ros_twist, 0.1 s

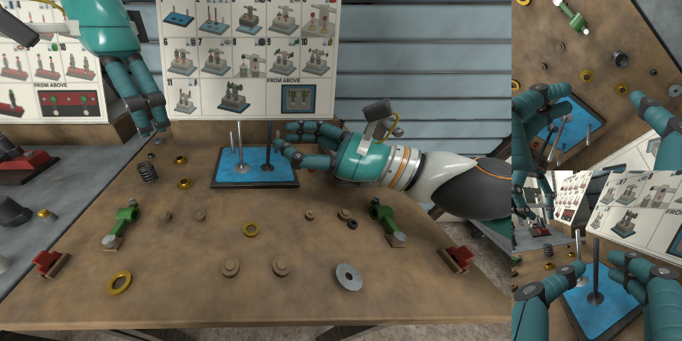R 465 -58 98, 57 82 -4, 82 -56 7, 25, tips 0 -21 146, 12 20 147, -12 21 147. L 450 174 134, 0 0 -100, 73 68 0, 65, tips 0 48 146, 12 -35 136, -12 -35 136. Base. Head 0 40. Camera 193 0 251, 77 0 -64, 0 -100 0

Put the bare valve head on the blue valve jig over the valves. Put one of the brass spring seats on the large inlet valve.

right_twist: {linear: {x: 0.000, y: 0.000, z: 0.000}, angular: {x: 0.00, y: 0.00, z: 0.00}}
right_gripper: {position: 0.025}
right_thumb: {thumb_x: 0.000, thumb_y: 0.000, thumb_z: 0.000}
right_index: {index_x: 0.000, index_y: 0.000, index_z: 0.000}
right_middle: {middle_x: 0.000, middle_y: 0.000, middle_z: 0.000}
left_twist: {linear: {x: 0.000, y: 0.000, z: 0.000}, angular: {x: 0.00, y: 0.00, z: 0.00}}
left_gripper: {position: 0.050}
left_thumb: {thumb_x: 0.000, thumb_y: -0.026, thumb_z: -0.038}
left_index: {index_x: 0.000, index_y: 0.000, index_z: 0.000}
left_middle: {middle_x: 0.000, middle_y: 0.000, middle_z: 0.000}
cmd_vel: {linear: {x: 0.000, y: 0.000}, angular: {z: 0.00}}
head: {pan: 0.00, tilt: 0.00}
